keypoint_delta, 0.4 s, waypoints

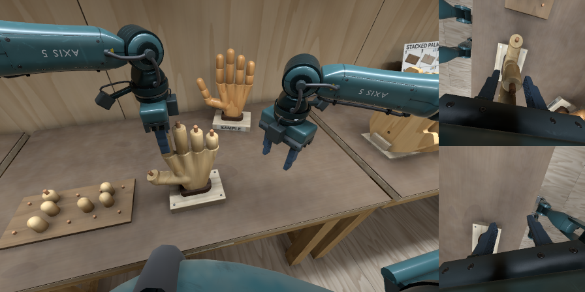R 145 355 334, 0 100 0, 63 0 -78, 56. L -132 313 348, 0 100 0, -22 0 97, 45. Base. Camera 556, 0 69 73, 100 0 0

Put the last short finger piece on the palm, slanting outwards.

R500499500501501500502500501 L483461500501500499500499499 B500500500
